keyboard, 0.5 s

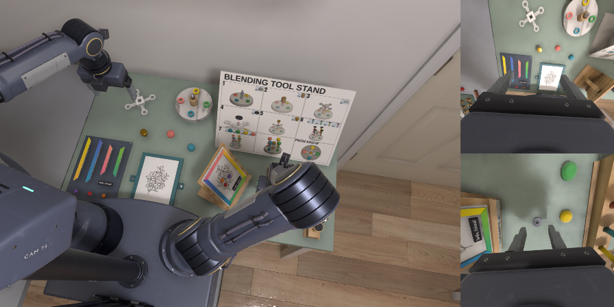R 141 1047 265, 0 100 0, 97 0 -24, 46. L -328 800 504, 0 100 0, 99 0 -14, 99. Base. Camera 1105, 0 93 37, 100 0 0

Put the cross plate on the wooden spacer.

L> a9 f66 w66 q14 x23
